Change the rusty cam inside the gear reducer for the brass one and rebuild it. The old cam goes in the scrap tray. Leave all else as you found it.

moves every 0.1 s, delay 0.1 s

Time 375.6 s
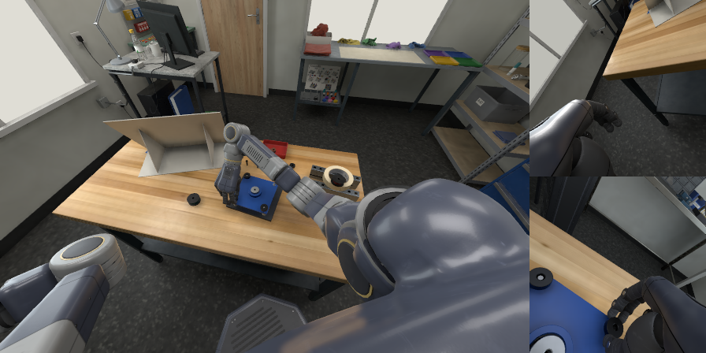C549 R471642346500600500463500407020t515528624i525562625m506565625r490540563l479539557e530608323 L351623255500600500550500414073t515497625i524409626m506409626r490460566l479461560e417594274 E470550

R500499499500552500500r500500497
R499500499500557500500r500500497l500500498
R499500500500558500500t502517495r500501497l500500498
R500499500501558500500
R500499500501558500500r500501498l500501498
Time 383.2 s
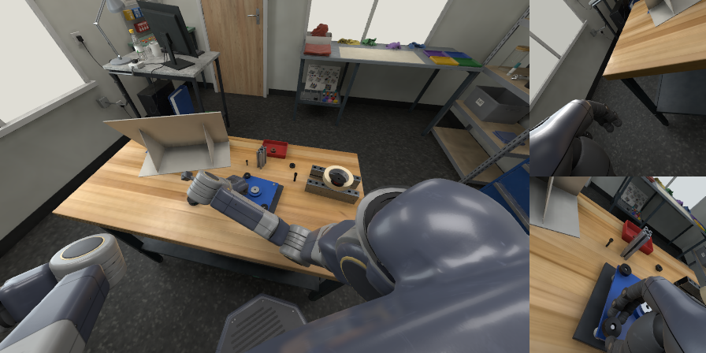C549 R471642347500600501547499588021t512528624i524563625m506563624r489543556l478542551e524626296 L351622255500600500550500414073t515497625i524409626m506409626r490460566l479461560e417594274 E470550

R501499501499514500500e476499485
R501500500t508513497
R501500500t505512497m500498499
Rt505513497m500497499
hold
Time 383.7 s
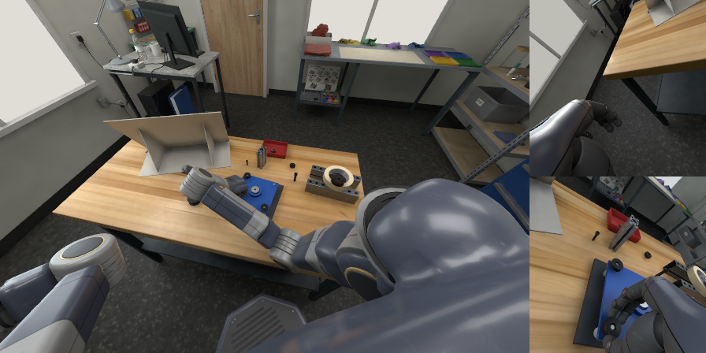C549 R471642347500600500560500580021t515527624i524563625m506564624r489543556l478542551e517626292 L351622255500600500550500414073t515497625i524409626m506409626r490460566l479461560e417594274 E470550

Rt503507499i499496499m500498500
R501499500t500501500i500499500m500499500
Rt500499500i500501500m500501500
R501499499t500498500i500503500m500503500
R500494499t501497500i500504500m500504500e492499493
R500484499t501493500i500509500m500508500r500499502l500499501e482498485
R503475500501496500500t500492500i500511500m500510500r500499504l500499504e483497486
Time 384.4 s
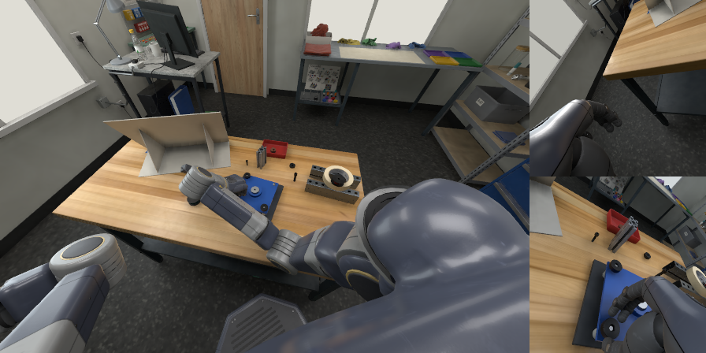C549 R471640347500600500560500580028t515524625i524567626m506567625r489543556l478542551e515626291 L351622255500600500550500414073t515497625i524409626m506409626r490460566l479461560e417594274 E470550

R508469505501487500500l500499503e494498497
R517469513500480500500r500499506l501499505e504500506
R529473524500478500500
R538479532500477500500i499500500r500499505l500500503
R543485536500477500500l500500502
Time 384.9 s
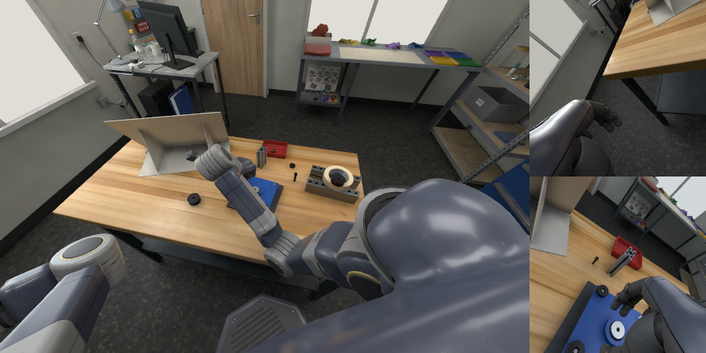C549 R480625355500600500534500594045t515517625i524577626m506576625r490541563l478540557e514625290 L351623255500600500550500414073t515497625i524409626m506409626r490460566l479461560e417594274 E470550

R544491537500477500500
R545496538500477500500
R545498538501477500500l501500501
R545500538501478500500
R545503538500478500500l501499501
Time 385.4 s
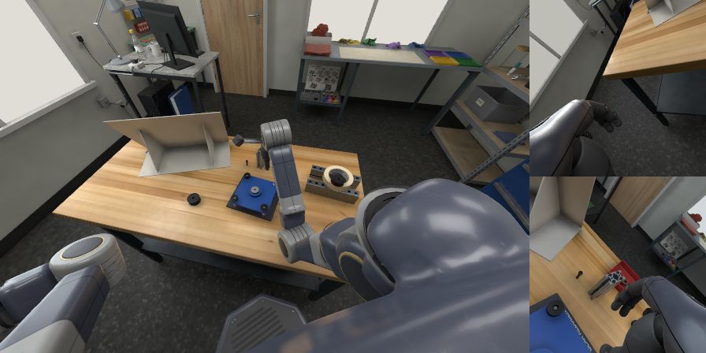C549 R504621376500600500491500600045t515516625i523577626m506576625r490540566l479540559e523625298 L351623255500600500550500414073t515497625i524409626m506409626r490460566l479461560e417594274 E470550

R545506539500477500500
R544512538501477500500
R542519535501477500500
R535528529501477500500
R524537520501478500500
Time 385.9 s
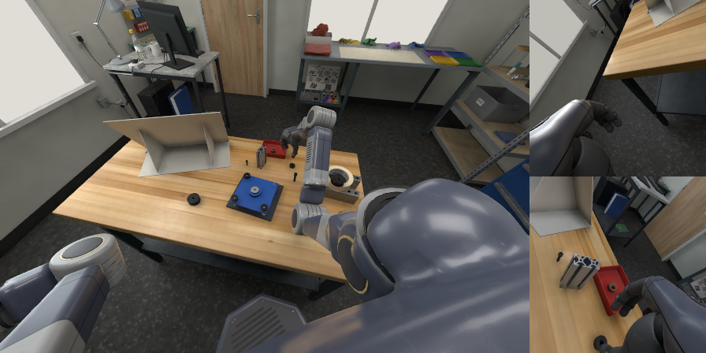C549 R527628396500600500450500587045t515516625i523577626m506576625r490540566l479539560e532619311 L351622255500600500550500414073t515497625i524409626m506409626r490460566l479461560e417594274 E470550

R514539511500482500500
R505534504500490500500
R500526500
R499520498
R499514498
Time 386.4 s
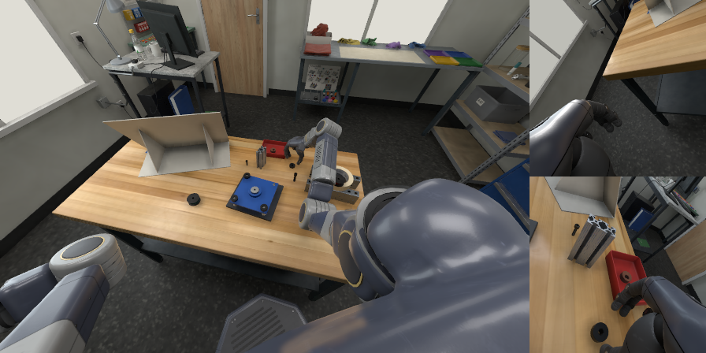C549 R532646401500600500433500574045t515516625i523577626m506576625r490540566l479539560e538618313 L351622255500600500550500414073t515497625i524409626m506409626r490460566l479461560e416594274 E470550

R500507499
hold
hold
hold
R500502498t500506500i500495500m500496501
R500506497
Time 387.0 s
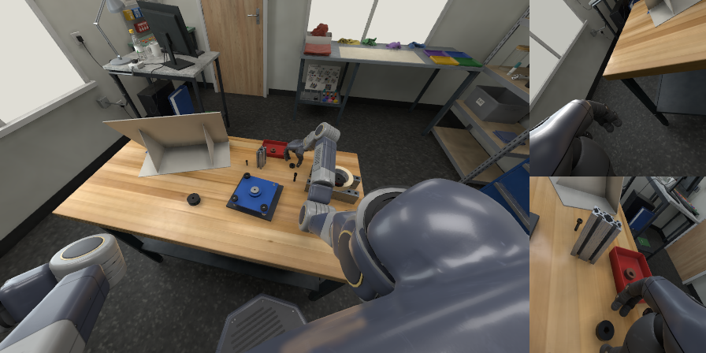C549 R532649401500600500433500574045t515516625i523577626m506576625r490540566l479539560e538619312 L351622255500600500550500414073t515497625i524409626m506409626r490460566l479461560e417594274 E470550

R500511498i500495500m500496500
R500513499t500505500i500495500m500494500
R500508499t500504500i500495500
Rt500505500i500494500m500495500
Rt500505500i500494500m500494500
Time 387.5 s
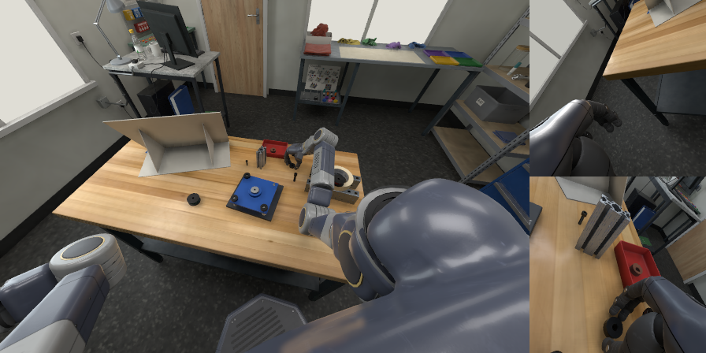C549 R532654401500600500433500574028t515525625i523568626m506568626r490540566l479539560e538620310 L351622255500600500550500414073t515497625i524409626m506409626r490460566l479461560e417594274 E470550

Rt500505500i500494500m500495500
Rt500501500i500499500m500494500
Rt501507498i500497499m500498498l500500499
Rt501514496i499494498m500495497r500500497l500500498
Rt502520494i499492497m500493496l501500497
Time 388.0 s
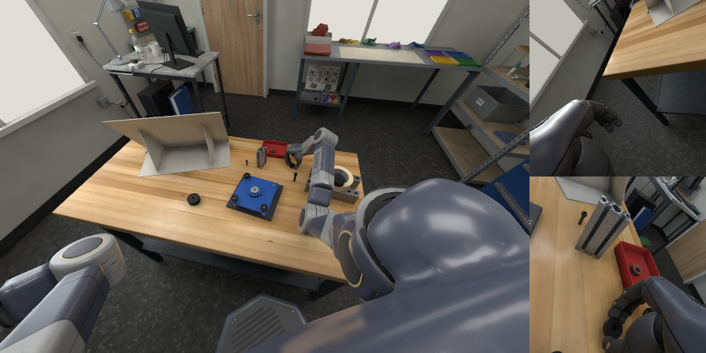C549 R532654401500600500433500574022t515527625i524564626m506564626r490540566l479539559e538620311 L351622255500600500550500414073t515497625i524409626m506409626r490460566l479461560e417594274 E470550

R500498499t501518495r500500497
R500490499i499491497m500491497r500500497l501501497
R500480499500497500500
R499471497500480500500r500500497l500500498
R496466492500462500500t502518495r500501497l500500498
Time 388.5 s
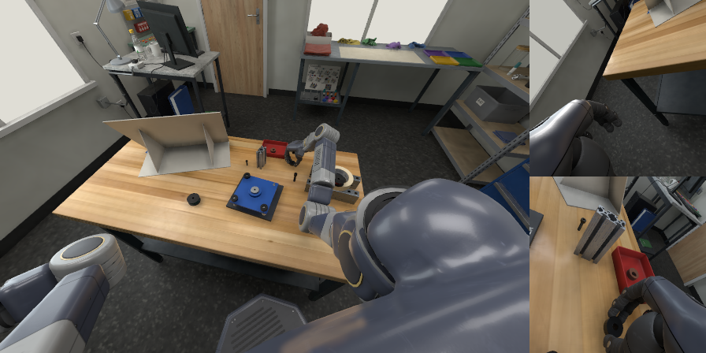C549 R532649400500600500429500570020t515528624i524563625m507564625r490540561l479540555e538619312 L351622255500600500550500414073t515497625i524409626m506409626r490460566l479461560e417594274 E470550

R489465481500454500500
R483469471500454500500r500501497l500501498
R482480470500462500500
R484490474499471501500
R485495475499476501500r500501499l500501499
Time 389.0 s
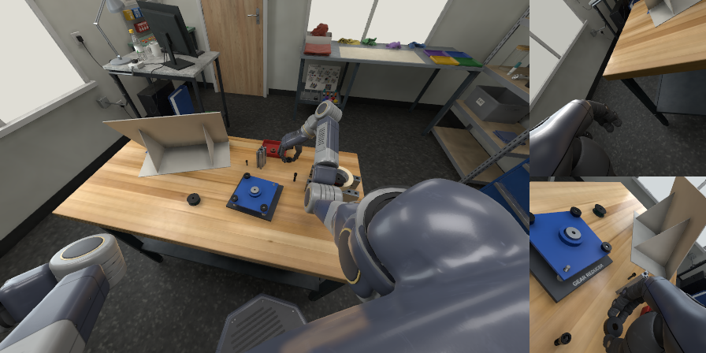C549 R525634389501600501400501501020t515529624i524563625m507564625r490541557l478540552e541610322 L351622255500600500550500414073t515497625i524409626m506409626r490460566l479461560e417594274 E470550

R486496476500477500500e505500500
R486497477500476500500e522498500
R487499477499476500500r500502499e532494502
R487500477499476500500e531491503
R486500476499474501500e526487506
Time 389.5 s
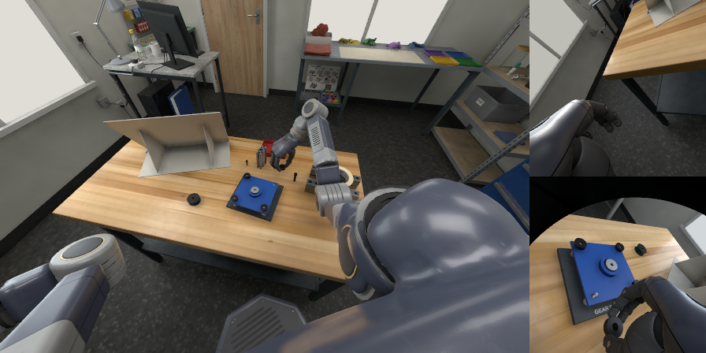C549 R517633377501600501410501457020t515529624i524563625m507564625r490543556l478541551e549609322 L351623255500600500550500414073t515497625i524409626m506409626r490460566l479461560e417594274 E470550

R484502475499466501500e523479512
R484506474499459500500e517471517
R489510480499458500500e508467520
R494512488499462501500e499468520
R498508494499476501500e496480514
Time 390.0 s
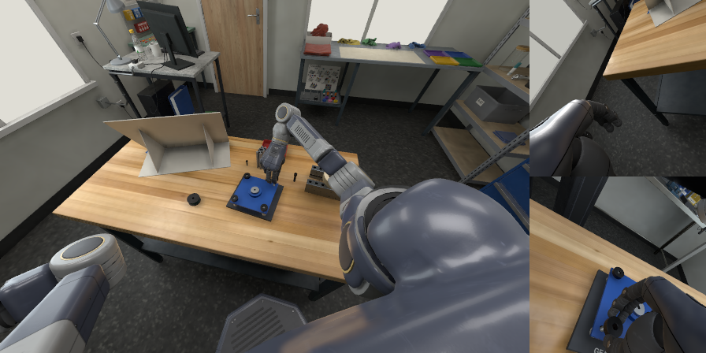C549 R509636365501600501458501409020t515529624i524563625m507564625r490543556l478541551e559598329 L351623255500600500550500414073t515497625i524409626m506409626r490460566l479461560e417594274 E470550

Re497492506
R500500499500499500500
hold
Rt503518495
R501501499
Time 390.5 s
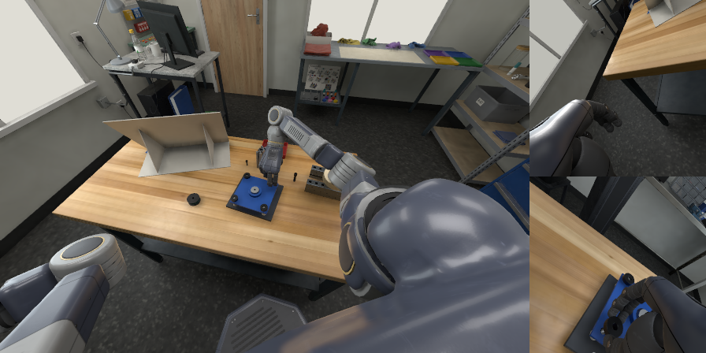C549 R509638364500600500471500404020t515529624i524563625m507564625r490543556l478541551e558592332 L351622255500600500550500414073t515497625i524409626m506409626r490460566l479461560e416594274 E470550

R500502500e500496502
R500505500e500495503
R501507499e500496502
R501507499e500497501
R500505499e500496502
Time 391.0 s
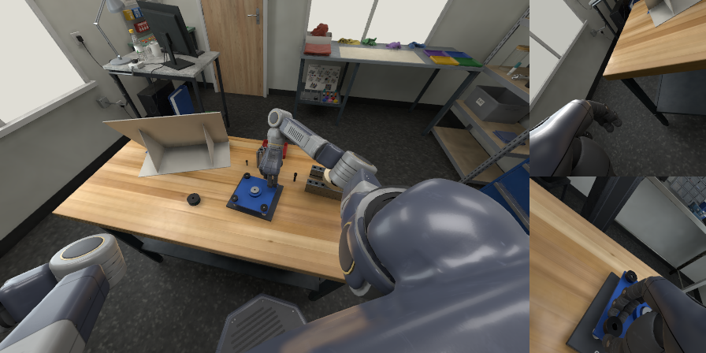C549 R509641364500600500471500404020t516528624i524563625m507564625r490543556l478541551e559591332 L351622255500600500550500414073t515497625i524409626m506409626r490460566l479461560e417594274 E470550

R500503499
hold
hold
hold
R500501499500515500500e512500496
R500501499500533500500
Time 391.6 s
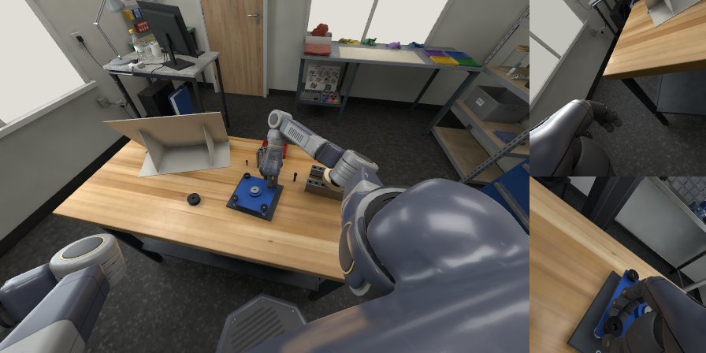C549 R509642365500600500471500404020t516528625i524563625m507564625r490543556l478541551e560590333 L351622255500600500550500414073t515497625i524409626m506409626r490460566l479461560e417594274 E470550

R500501498500546500500e532518476
R500502498500553501500
R500502498500556501500
R499501499500558500500
R499502499500558500500
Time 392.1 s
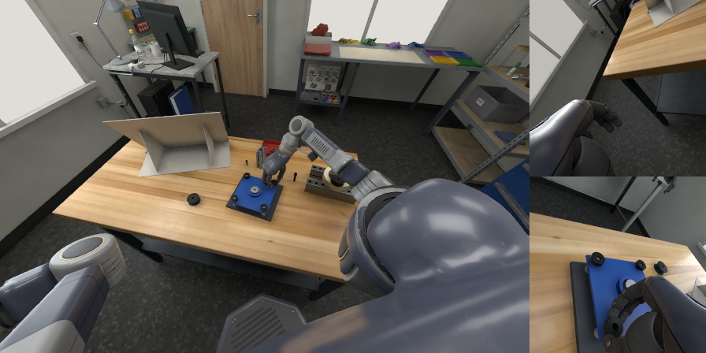C549 R509642365500600500410500457020t515528624i524563625m507564625r490543556l478541551e575600319 L350622255500600500550500414073t515497625i524409626m506409626r490460566l479461560e416594274 E470550

R499502499501558500500
R499501499501557500500
R499501499500557501500
R499501499500558501500
R499501499500558500500
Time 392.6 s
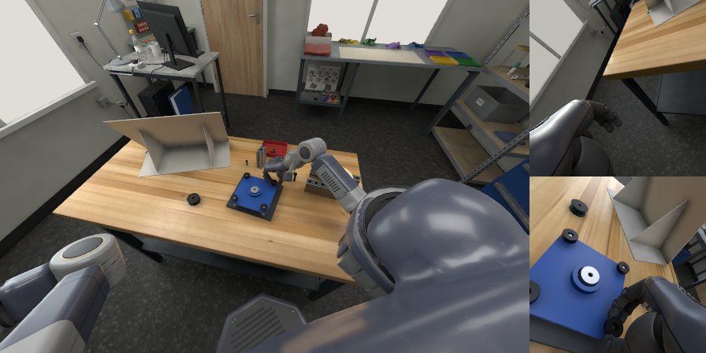C549 R509642365500600500420501559020t515528625i524563625m507564625r490543556l478541551e577617296 L350622255500600500550500414073t515497625i524409626m506409626r490460566l479461560e416594274 E470550

R499501500501557500500
R500501500501558500500e467511507
R500501499500558500500
R500501500500555500500
R500501499501538499500
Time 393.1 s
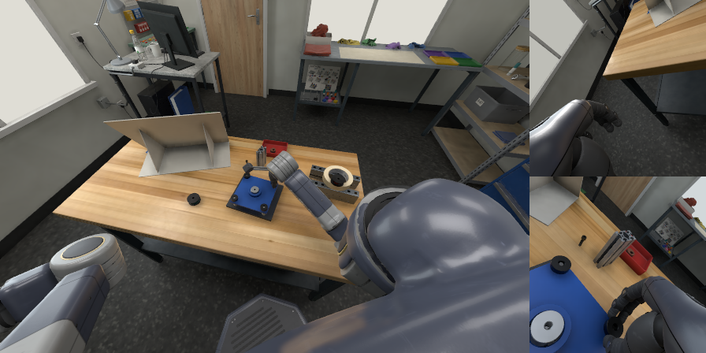C549 R509642365499600499514501599020t515528625i524563625m507564625r490543556l478541551e561625295 L350622255500600500550500414073t515497625i524409626m506409626r490460566l479461560e417594274 E470550

R500500499501520499500e489495515
R501500499500512500500
R501501499500510500500
R500500499500510500500
R500500499500510500500
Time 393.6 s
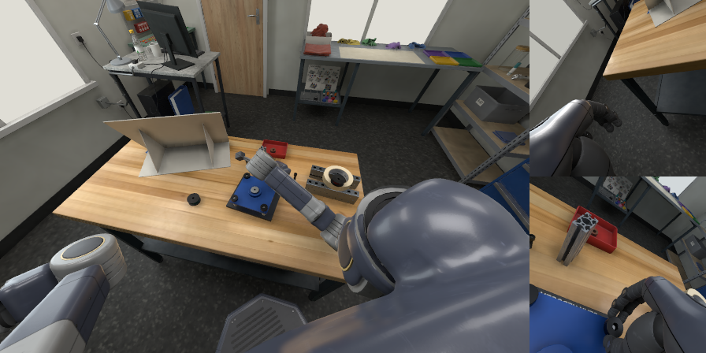C549 R509642365500600500554500584020t515528625i524563625m507564625r490543556l478541551e554623303 L350623255500600500550500414073t515497625i524409626m506409626r490460566l479461560e417594274 E470550

R500501499500510500500
R500501499500510500500
R501500499500510500500
R500500500500510500500t504518494i498492498m499491496
R498498501501509501500e476507494
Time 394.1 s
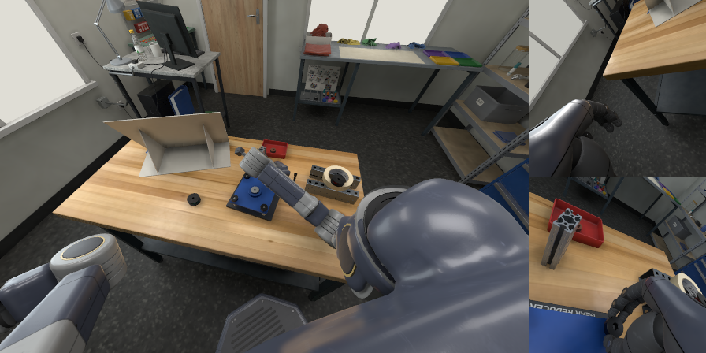C549 R509642365500600500569500572020t515528625i524563625m507564625r490543556l478541551e550622306 L350623255500600500550500414073t515497625i524409626m506409626r490460566l479461560e417594274 E470550

R500499500500510501500e462514480
R501500499500513500500e458511479
R501500499500515499500e459506483
R501500500500515499500e461503486
R501500500501515500500e463499488
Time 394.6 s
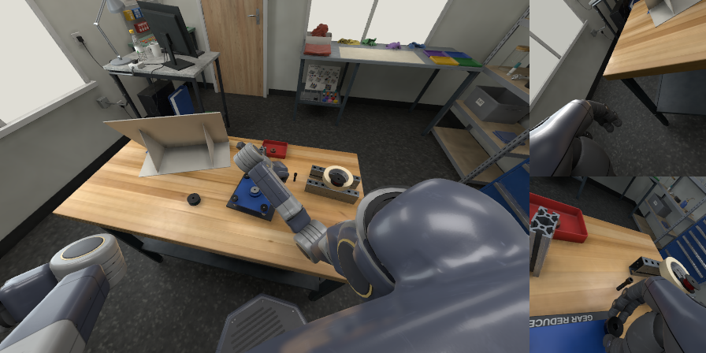C549 R509642365500600500584500555020t516529624i524563625m506564625r490543556l478541551e533627298 L351623255500600500550500414073t515497625i524409626m506409626r490460566l479461560e417594274 E470550

R501500499501515500500e466496491
R501500499500515500500e469494494
R501500499500515500500e471492496
R501500499500510500500
R501500499500504500500
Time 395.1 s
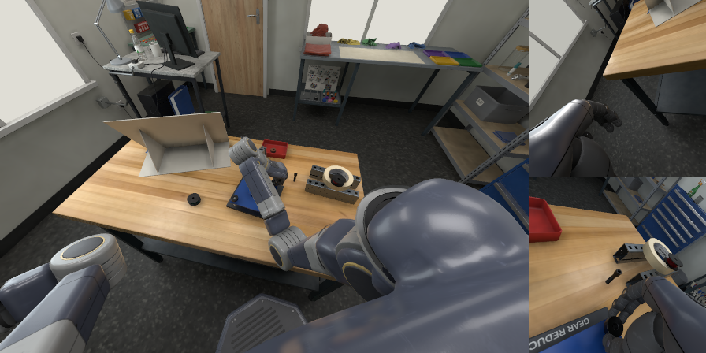C549 R509642365500600500596500530020t516529624i524563625m506564625r490543556l478541551e515625293 L351623255500600500550500414073t515497625i524409626m506409626r490460566l479461560e417594274 E470550

hold
hold
R501500499500499500500t501516495m500492497e495499498
R501500499500496500500t500507498i499496499m500496499e494500495
R500500499500487500500t500499500i500501500m500501500e500504490
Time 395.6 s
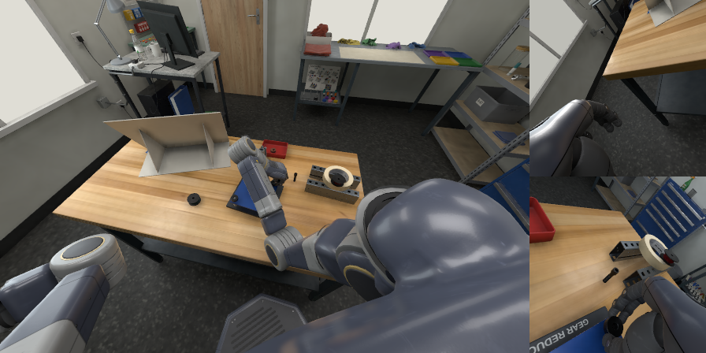C549 R509642365500600500596500527020t517529624i524564625m506564625r490543556l478541551e513624293 L351623255500600500550500414073t515497625i524409626m506409626r490460566l479461560e417594274 E470550

R500500500500476500500t500498500i500502500m500502500
R500501500500461500500t500497500i500503500m500503500
R501500500500449500500t500496500i500503500m500503500
R501499499500444500500t499496500i500505500m500504500r500499502l500499502
R501499499500443500500t499498500r500498506l500499503
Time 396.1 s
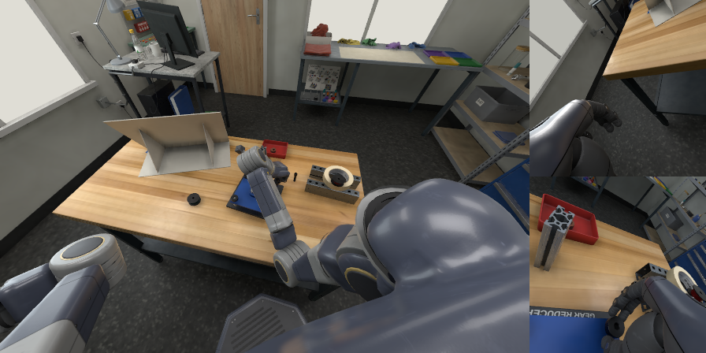C549 R509642365500600499566500575027t517525624i524567626m506567625r490543556l478541551e522630284 L351623255500600500550500414073t515497625i524409626m506409626r490460566l479461560e417594274 E470550

R500500500500443501500r500498504
R500499500500444501500t499500500r500497504l501499505
R501499500501445501500r500498504
R501499500501445501500l500500503
R501499499500445501500l500500502
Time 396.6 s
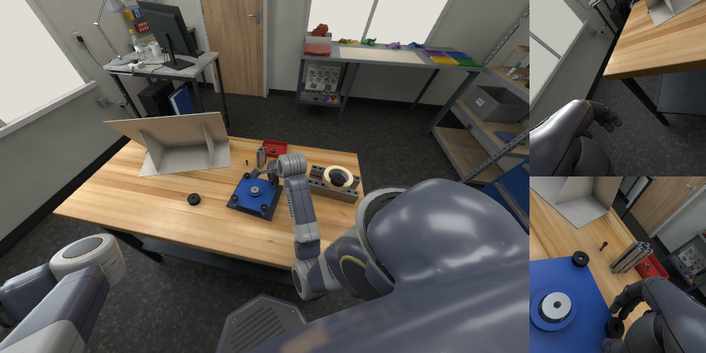C549 R509642365501600499466501594033t516523624i524571626m506571625r490540562l479539557e532633278 L350622255500600500550500414073t515497625i524409626m506409626r490460566l479461560e417594274 E470550

R500499499500443501500r500500502
R500499500500442501500
R501499500499443501500r500501501l501500501
R502498499499453500500r500501501
R501498499500466500500
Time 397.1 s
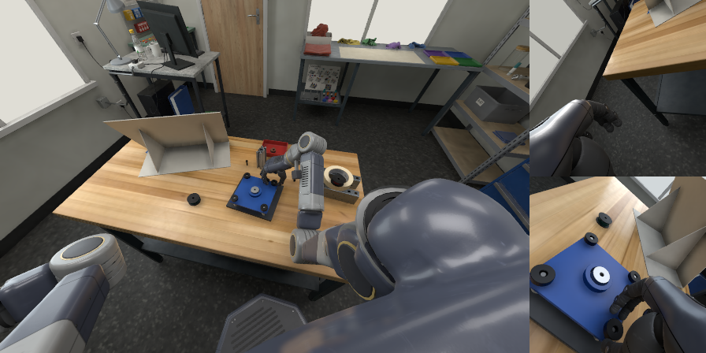C549 R508642365500600500401500516033t515523624i524571626m506571625r490540565l479539559e530627298 L351622255500600500550500414073t515497625i524409626m506409626r490460566l479461560e417594274 E470550

R500498499500473500500e519490522
R500499499500474500500e534489521
R502500499499473500500e539485522
R501500499499470500500e538479526
R501500498500467500500e534474529
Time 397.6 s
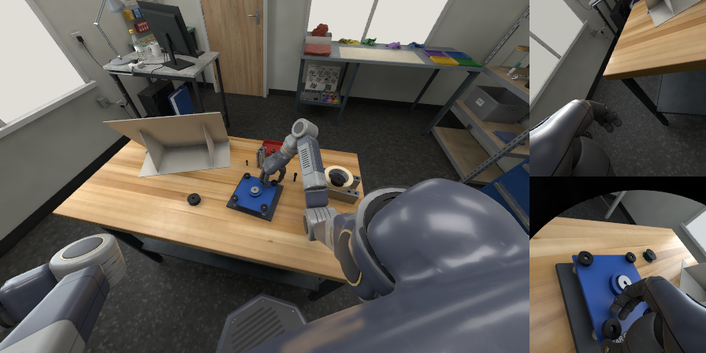C549 R508642365500600501409500459034t515522624i524571626m506571625r490540566l479539560e542620311 L351623255500600500550500414073t515497625i524409626m506409626r490460566l479461560e417594274 E470550

R501500498500465500500e527468530
R501500498500460500500e521458534
R501499499499455500500e513450536
R502499499499466500500e504461527
R501499499499485501500
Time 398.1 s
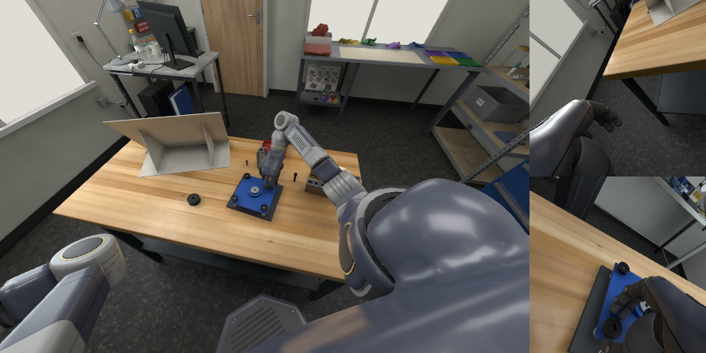C549 R509642364501600501459501409033t515523624i524571626m506571625r490540566l479539560e556600328 L351623255500600500550500414073t515497625i524409626m506409626r490460566l479461560e416594274 E470550

hold
R500500498500500500500
Ri500498500m500499500
Rt500505500i500494500m500495500
hold
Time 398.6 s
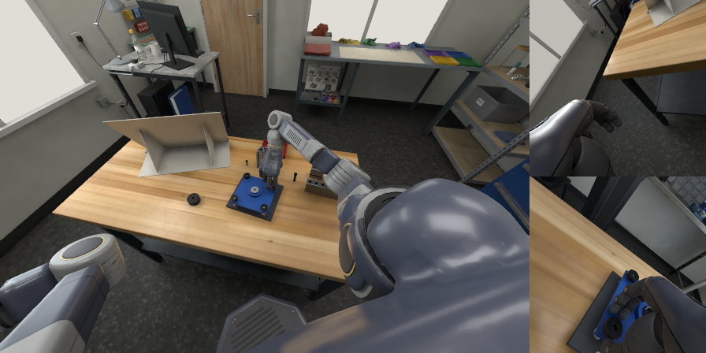C549 R509642364500600500472500404033t515523624i524571626m506570625r490540566l479539560e556596330 L351622255500600500550500414073t515497625i524409626m506409626r490460566l479461560e416594274 E470550

Ri500494500m500495500
R501499499t500499500i500494500m500495500
Ri500494500m500495500
Ri500499500m500495500
Rt500507499i499496499m500498499
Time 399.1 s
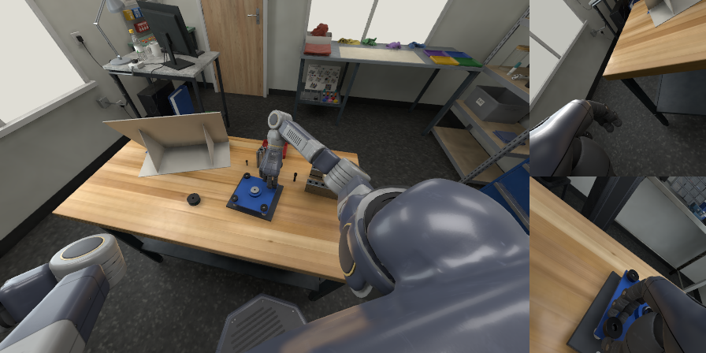C549 R509642364500600500472500404024t515524625i524563626m506563626r490540566l479539560e556596330 L351622255500600500550500414073t515497625i524409626m506409626r490460566l479461560e417594274 E470550

Rt501514497i498494497m500496497r500500497l500500498
Rt501514497i499493497
Rm500495497r500500497l500500497
R500499499501512500500t501511497i499492498r500500497e508501497
R500499499501532500500l501500498
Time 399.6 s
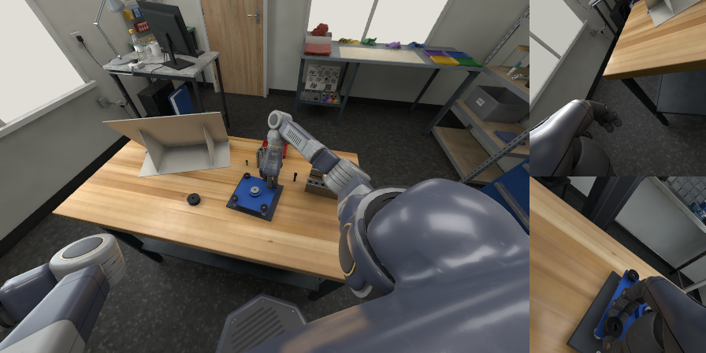C549 R509642364500600500469500405021t515527624i524562625m506563625r491540563l479540557e556596330 L351622255500600500550500414073t515497625i524409626m506409626r490460566l479461560e417594274 E470550

R500499499500546500500r500500497l501501498
R500500499500553501500e525528468
R500500499500555501500i498493498m500495499r499500497l500500498
R500499499500555500500t502512498l500500498
R500499499500556500500t503514496i498492497m500494498r500501497l500500498
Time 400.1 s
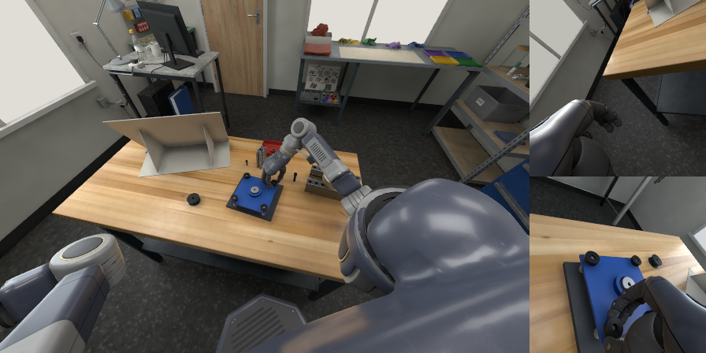C549 R509642365500600500406500466021t514527624i524562626m506562625r490540559l479540554e568608316 L350622255500600500550500414073t515497625i524409626m506409626r490460566l479461560e416594274 E470550

R500500499500556500500t503516496i498491497m500493497r500501498l500501498
R500500499500555500500t504517495
R499500499500555500500r499501499l500501499
R499499499500555500500r500502499
R499499499500555500500e476515477
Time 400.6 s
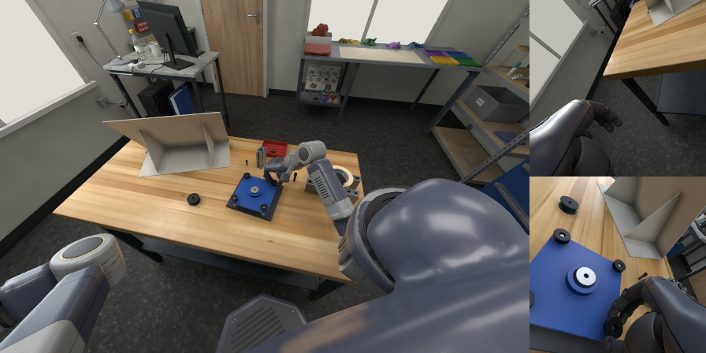C549 R509642365500600500424500565020t515527624i524562625m506562625r490541556l478541552e564625292 L350622255500600500550500414073t515497625i524409626m506409626r490460566l479461560e416594274 E470550

R499500499500556499500
R500499499500556499500
R500499498500555499500
R500500498500555499500e488492533
R499499499500547499500
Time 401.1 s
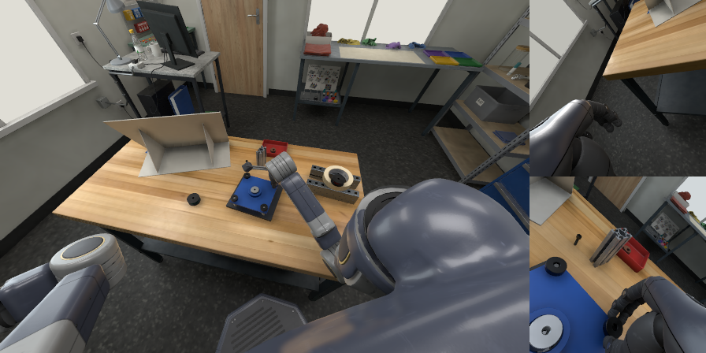C549 R509642365499600500519500598020t515527624i524562626m506562625r490543556l478542551e553630287 L350622255500600500550500414073t515497625i524409626m506409626r490460566l479461560e417594274 E470550

R499499499500534499500
R499499499500525499500
R499498499499522499500
R499498499499522499500e482494515
R499498500500519500500e469501501
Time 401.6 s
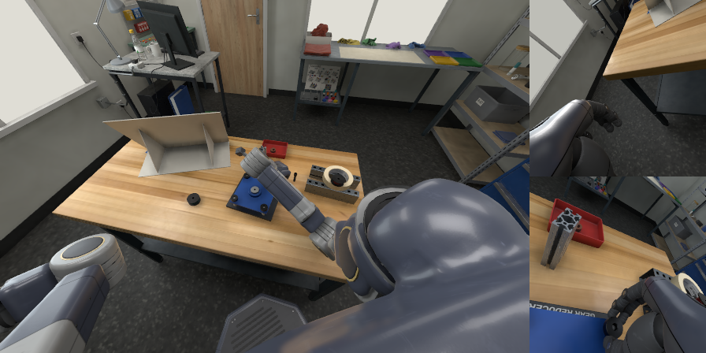C549 R509642365499600501571500571020t515527624i524562626m506562625r490543556l478542551e546626300 L350622255500600500550500414073t515497625i524409626m506409626r490460566l479461560e416594274 E470550

R499497500500516500500e460505489
R499498499499514499500e459503488
R499498499499513499500e463500490
R499498499500512499500e466498492
R499498499500512500500e469495494
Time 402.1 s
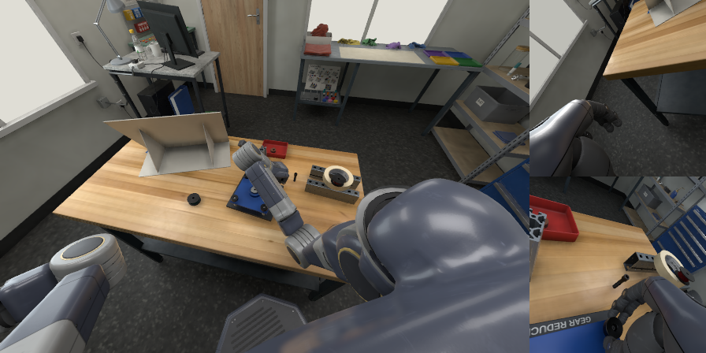C549 R510642365500600501588500547020t514527624i524562625m506562625r490543556l478542551e529627296 L351623255500600500550500414073t515497625i524409626m506409626r490460566l479461560e417594274 E470550

R499498499499513500500e471493497
R499498499499513500500e472492499
R499498499500511500500t504516496i499491497m500494498r499501500e476493499
R499499499500506500500t504512498i499493498m500496499
Rt504514497i499492498m500495498
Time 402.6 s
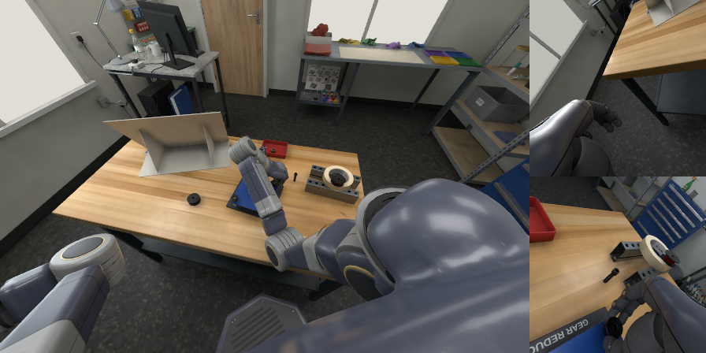C549 R510642365500600500596500526020t515527624i524562626m506563625r490543556l478542551e514625293 L351622255500600500550500414073t515497625i524409626m506409626r490460566l479461560e417594274 E470550

Rt504515496i498491497m500493497
Rt504517495i498490496
Rt502511497i499493498m500495498
R500499500500499500500t501502500i500498500m500499500
R499498500500495500500t500499500i500501500m500501500e496500495
R500499500500485500500t500497500i500502500m500502500e500504488
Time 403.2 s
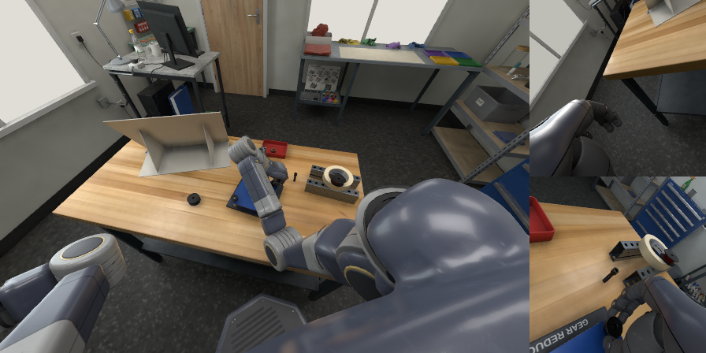C549 R509642365500600500596500527022t515526624i525563626m506563625r490543556l478542551e513624293 L351622255500600500550500414073t515497625i524409626m506409626r490460566l479461560e417594274 E470550

R500500499500472500500t500497500i500504500m500503500
R500500499500458500500t500495500i500507500m500506500r500499501l500500501
R501500499500447500500t500498500i499506500m500506500r500498503
R501500499500443500500r501497504l501498505
R500500499500443500500m500501500r500499506l500499503
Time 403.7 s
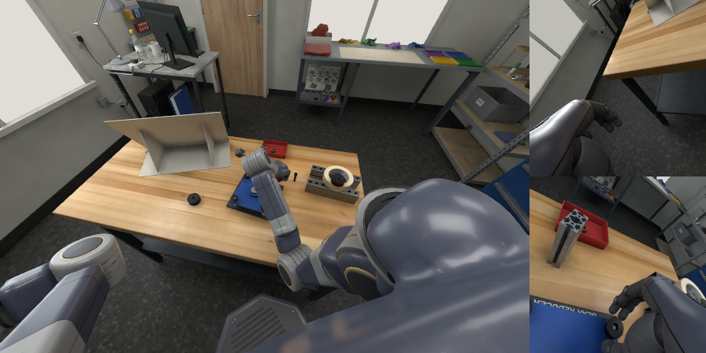C549 R509642365500600500554500584034t515522624i524571626m506571626r490542558l478542552e523630283 L351623255500600500550500414073t515497625i524409626m506409626r490460566l479461560e417594274 E470550

R500500499500444500500r500499505l500499502
R500500500500444501500r500499503l501498503
R500500500500445501500r500500502
R501499499500445501500r500500502l501500504
R501499499500444501500l500500501
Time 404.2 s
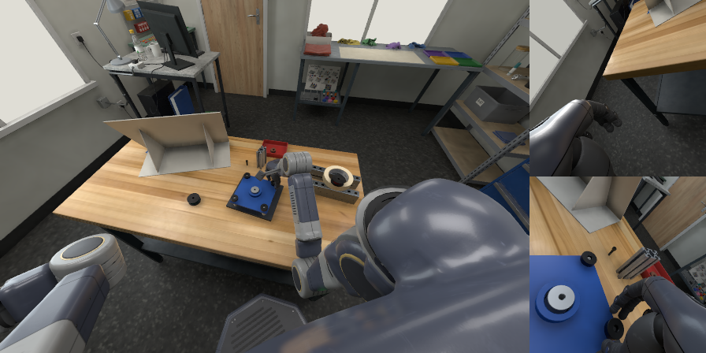C549 R509642365501600500454501589034t515522624i524571626m506571626r490540564l479538558e531632278 L350623255500600500550500414073t515497625i524409626m506409626r490460566l479461560e417594274 E470550

R501500499500442501500r500500501l500501501
R500500499499442501500r500500501
R501499499499444500500
R501498499500456500500
R501498499500469501500t500501500
